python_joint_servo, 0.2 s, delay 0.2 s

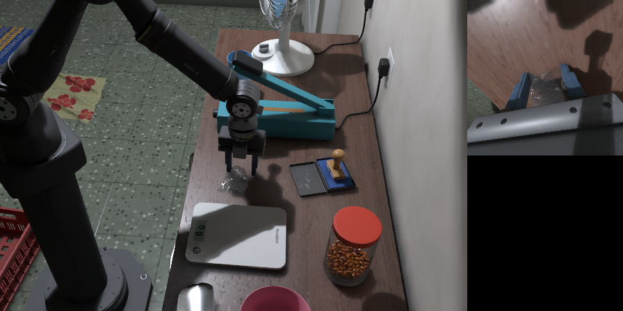R joints -43 45 86 0 49 93, 429 379 833, 0 0 -100, 77 64 0, 53. Camera 1104 -221 1759, -55 46 -70, 64 77 0
arm.servo_j([-0.748, 0.780, 1.502, -0.001, 0.861, 1.623])
arm.gripper.move(0.053)

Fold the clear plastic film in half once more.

arm.servo_j([-0.750, 0.777, 1.518, -0.001, 0.848, 1.631])
arm.gripper.move(0.061)
